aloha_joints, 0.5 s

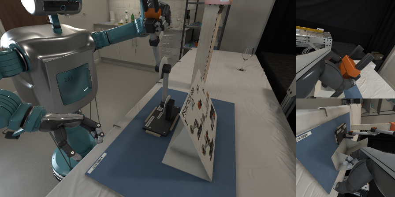R joints 102 79 -89 115 99 -35 -71, 569 -300 211, 70 -6 -71, 8 100 0, 55, tips 16 12 124, 21 82 125, 5 81 125. L joints 119 37 -65 92 87 -61 84, 596 42 499, 4 -82 -57, -100 -4 -1, 26, tips 17 -24 124, 21 -64 125, 3 -65 126. Torso joints 188. Base. Camera 850 -476 558, -39 75 -53, 88 47 1
[2.069, 0.640, -1.138, 1.609, 1.521, -1.067, 1.465, 0.27, 0.017, -0.024, 0.124, 0.021, -0.064, 0.125, 0.003, -0.065, 0.126, 1.781, 1.382, -1.549, 2.000, 1.733, -0.607, -1.236, 0.57, 0.016, 0.012, 0.124, 0.021, 0.082, 0.125, 0.005, 0.081, 0.125, 0.188, 0.000, 0.000, 0.000]

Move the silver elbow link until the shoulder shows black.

[1.934, 0.850, -1.015, 1.661, 1.673, -0.978, 1.359, 0.12, 0.017, -0.053, 0.114, 0.020, -0.045, 0.118, 0.004, -0.054, 0.122, 1.782, 1.380, -1.549, 2.001, 1.729, -0.608, -1.232, 0.57, 0.016, 0.011, 0.124, 0.021, 0.082, 0.125, 0.005, 0.082, 0.125, 0.188, 0.000, 0.000, 0.000]
